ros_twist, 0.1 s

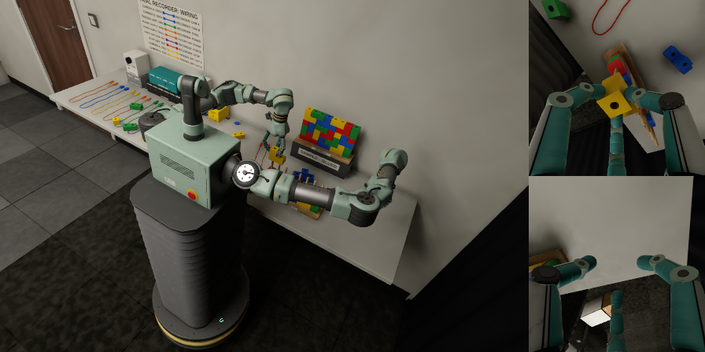R 391 -603 190, 0 0 -100, -72 -70 0, 60, tips 0 -38 147, 33 19 147, -33 19 147. L 374 -147 258, -3 -1 -100, 100 1 -3, 32, tips 0 20 146, 22 -13 146, -23 -14 146. Base. Camera -575 -573 1069, 65 32 -69, 52 -85 10

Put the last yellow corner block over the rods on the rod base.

right_twist: {linear: {x: 0.000, y: 0.000, z: 0.000}, angular: {x: 0.00, y: 0.00, z: 0.00}}
right_gripper: {position: 0.060}
right_thumb: {thumb_x: 0.000, thumb_y: 0.000, thumb_z: 0.000}
right_index: {index_x: 0.000, index_y: 0.000, index_z: 0.000}
right_middle: {middle_x: 0.000, middle_y: 0.000, middle_z: 0.000}
left_twist: {linear: {x: 0.001, y: 0.002, z: -0.042}, angular: {x: 0.02, y: -0.08, z: -0.08}}
left_gripper: {position: 0.017}
left_thumb: {thumb_x: 0.000, thumb_y: 0.000, thumb_z: 0.000}
left_index: {index_x: 0.000, index_y: 0.000, index_z: 0.000}
left_middle: {middle_x: 0.000, middle_y: 0.000, middle_z: 0.000}
cmd_vel: {linear: {x: 0.000, y: 0.000}, angular: {z: 0.00}}
